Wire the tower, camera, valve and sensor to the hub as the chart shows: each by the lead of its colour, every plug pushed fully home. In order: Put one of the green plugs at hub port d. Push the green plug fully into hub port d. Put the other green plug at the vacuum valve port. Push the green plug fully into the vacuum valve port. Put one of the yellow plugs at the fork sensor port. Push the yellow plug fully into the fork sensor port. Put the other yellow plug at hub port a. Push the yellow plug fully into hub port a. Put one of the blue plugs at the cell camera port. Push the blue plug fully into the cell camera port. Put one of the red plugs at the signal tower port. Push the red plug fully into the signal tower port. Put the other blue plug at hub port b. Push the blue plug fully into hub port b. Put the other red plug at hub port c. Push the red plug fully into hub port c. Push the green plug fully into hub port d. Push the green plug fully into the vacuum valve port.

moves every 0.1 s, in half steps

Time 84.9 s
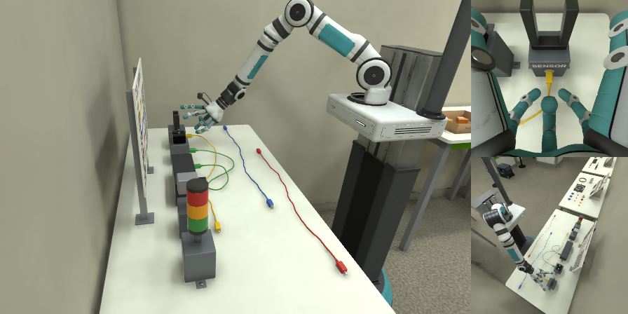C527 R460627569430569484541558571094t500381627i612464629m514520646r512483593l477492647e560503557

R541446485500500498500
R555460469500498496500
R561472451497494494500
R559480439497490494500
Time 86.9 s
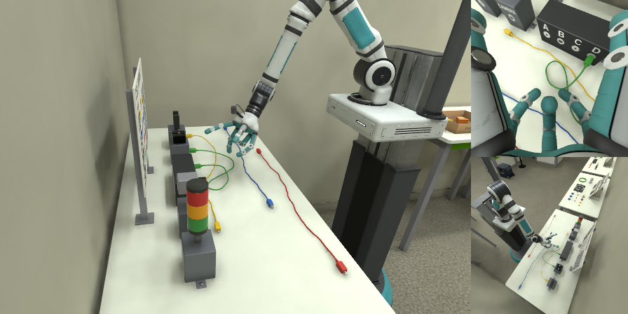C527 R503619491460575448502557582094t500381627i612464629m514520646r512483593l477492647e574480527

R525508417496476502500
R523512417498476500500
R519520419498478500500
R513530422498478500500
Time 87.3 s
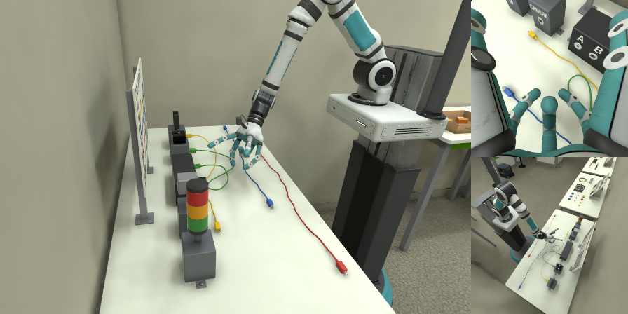C527 R508623472469575441488558580094t500381627i612464629m514520646r512483593l477492647e571483519

R508542427498480498500
R502550431498482498500
R500554434498484500500
R498552434498484500500
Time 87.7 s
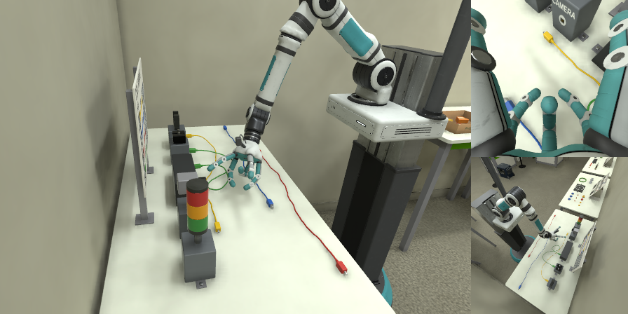C527 R508634457478574437477559577094t500381627i612464629m514520646r512483593l477492647e564493510

R494544430498486502500
R488534429496486504500
R476522432497488508500
R467514437497490510500
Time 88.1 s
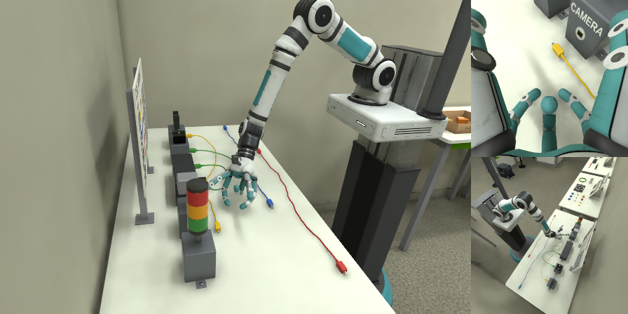C527 R504641441481573434468559574094t500381627i612464629m514520646r512483593l477492647e559504501

R461508444495494511500
R460506452495494509500
R461502460495496509500
R466500470495498509500
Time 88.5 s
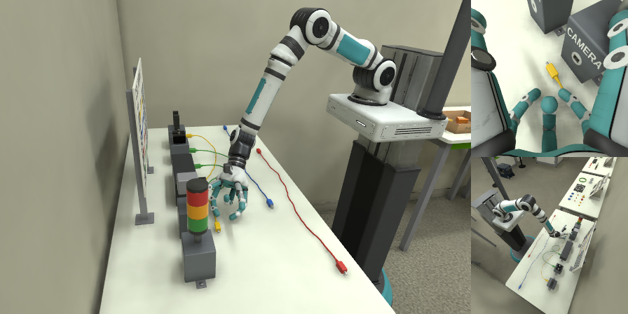C527 R497643432479569430461559570094t500381627i610464631m514520646r512483593l477492647e557511497

R473494477
Ri505499496
Ri508500495
R492500483i509501494
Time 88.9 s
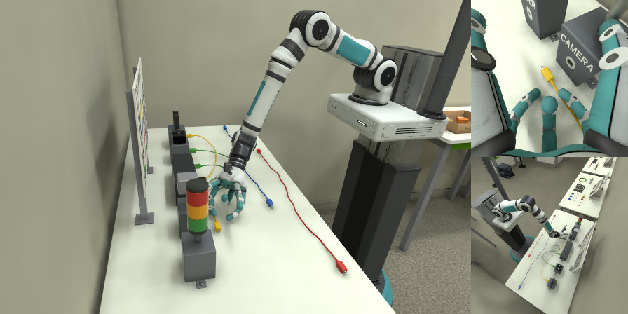C527 R495643431474565429460560569094t500381627i604465635m514520646r512483593l477492647e556513496

Ri510503494
R495496489i511503492
R499496494i511504493
R506494499
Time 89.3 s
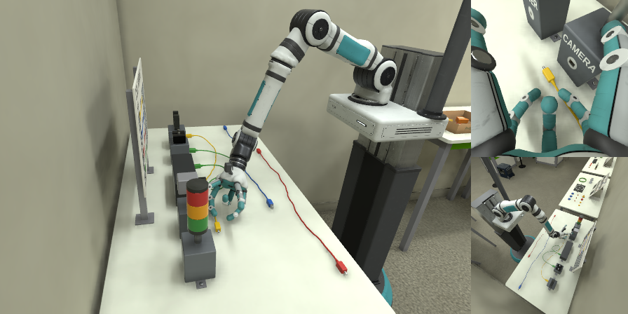C527 R496643431475566429459559569094t500381627i606468634m514520646r512483593l477492647e556513496

R513494507i510502493
R515492510i509498492
R516494512i504494495
R513494511i499495499
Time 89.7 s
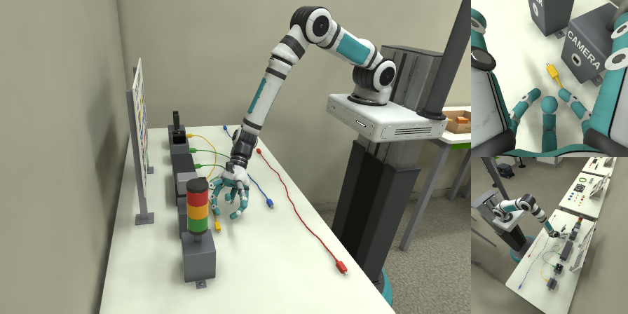C527 R498642433478568430460559570094t500381627i614466628m514520646r512483593l477492647e557510497

Ri497497501
R502498504i498499501
hold
hold
hold
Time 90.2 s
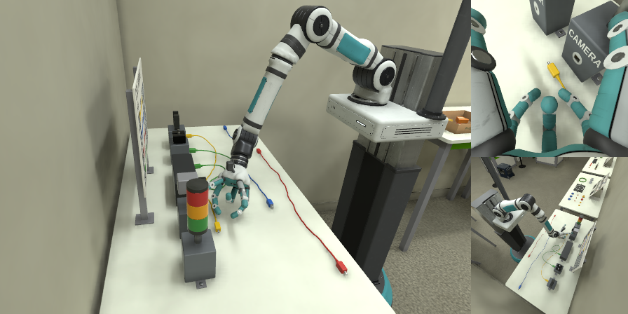C527 R498642433479568430460559570094t500381627i611464630m514520646r512483593l477492647e557510497

R502496504
R503496506
hold
hold
hold
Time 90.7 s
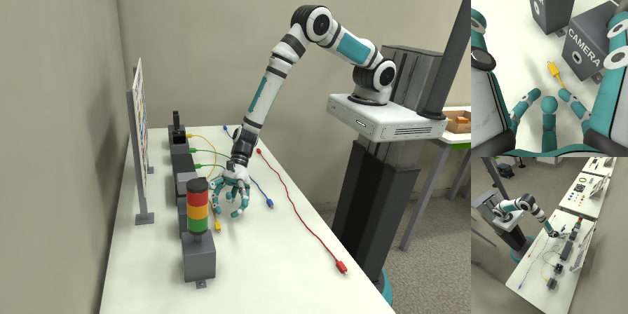C527 R498642433479568430460559570094t500381627i611464630m514520646r512483593l477492647e557510498

R506492503
R513484507502500500500
R515480508
R515482506
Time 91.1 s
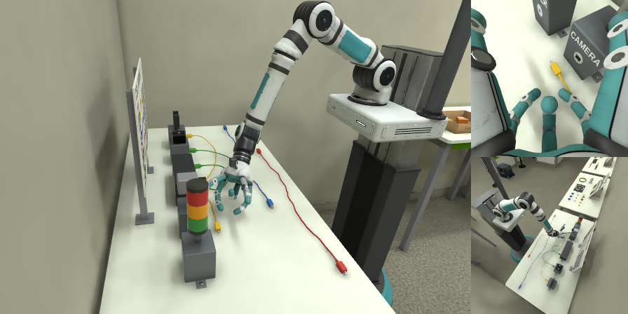C527 R501639434479569431460558571094t500381627i611464630m514520646r512483593l477492647e559507498

R511490505
R504494504
hold
hold
Ri496501504
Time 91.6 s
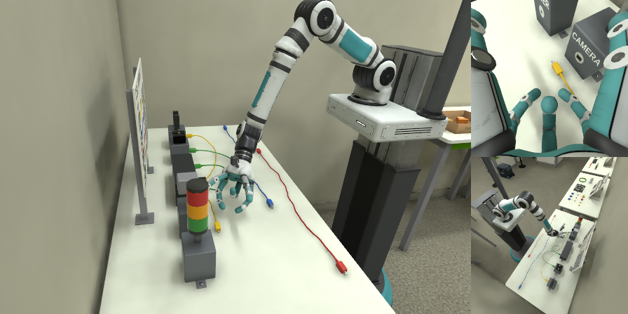C527 R501638435479569431460558571094t500381627i611464630m514520646r512483593l477492647e560505498

Ri490503508
Ri488504509
Ri488504508
Ri488504507
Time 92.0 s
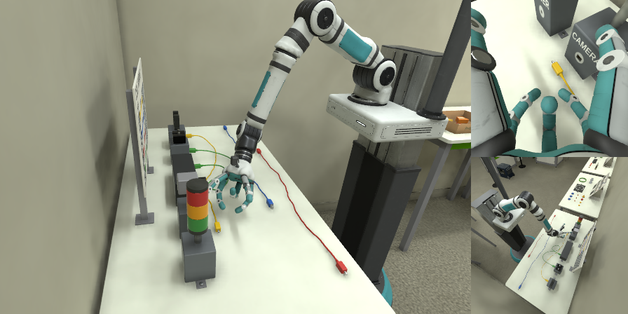C527 R501638435479569431460558571094t500381627i598468639m514520646r512483593l477492647e560505498

Ri487504507
Ri487504506
Ri487504505
Ri487504505
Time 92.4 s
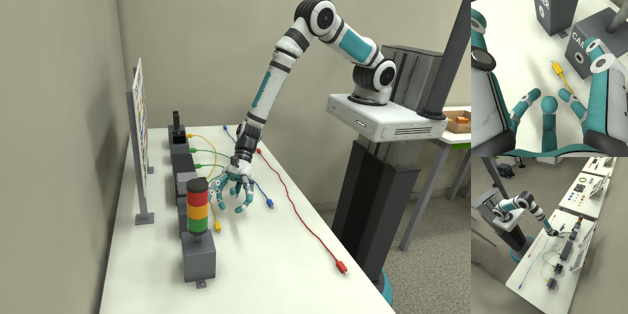C527 R501638435479569431460558571094t500381627i583473646m514520646r512483593l477492647e560505498

Ri487504504
Ri486504503
Ri486505503
R500498502i486505502
